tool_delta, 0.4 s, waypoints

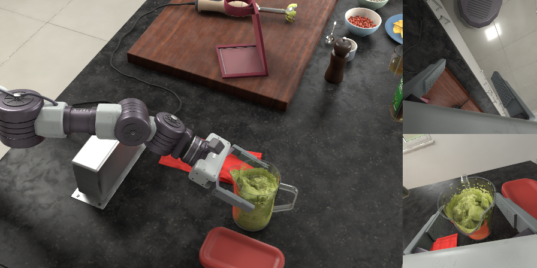R 138 911 671, 87 39 -30, -33 0 -94, 104. L -360 783 1265, 0 100 0, -36 0 93, 104. Camera 1025, 2 74 67, 100 -2 0

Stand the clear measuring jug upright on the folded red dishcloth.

R500500507500490500500 L500500500500500500500
